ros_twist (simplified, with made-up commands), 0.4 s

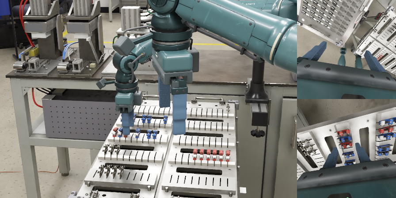R 551 -374 845, 0 0 -100, -32 -95 0, 50. L 530 174 1118, 0 0 -100, 0 -100 0, 110. Base. Camera 681 889 1432, -14 -92 -37, -99 16 -2

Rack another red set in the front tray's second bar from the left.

right_twist: {linear: {x: 0.011, y: -0.002, z: -0.019}, angular: {x: 0.00, y: 0.00, z: 0.00}}
right_gripper: {position: 0.050}
left_twist: {linear: {x: 0.000, y: 0.000, z: 0.000}, angular: {x: 0.00, y: 0.00, z: 0.00}}
left_gripper: {position: 0.110}
cmd_vel: {linear: {x: 0.000, y: 0.000}, angular: {z: 0.000}}
